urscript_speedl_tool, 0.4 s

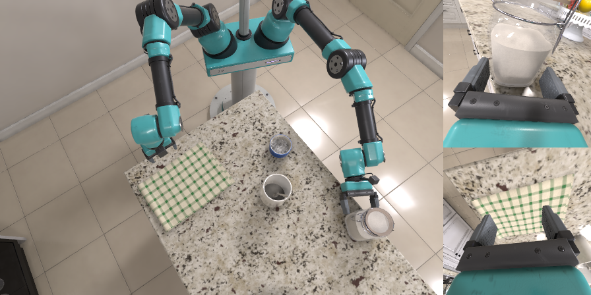R -272 922 358, 0 100 1, 84 0 55, 85. L 450 1023 152, 5 11 -99, -100 0 -5, 94. Camera 1072, -5 93 37, 100 6 0

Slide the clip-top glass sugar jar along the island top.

speedl(in_tool([0.000, 0.000, 0.000, 0.00, 0.00, 0.00]), a=5) # right
rq_move(25) # right
speedl(in_tool([0.000, 0.000, 0.011, 0.00, 0.00, 0.00]), a=5) # left
rq_move(0) # left
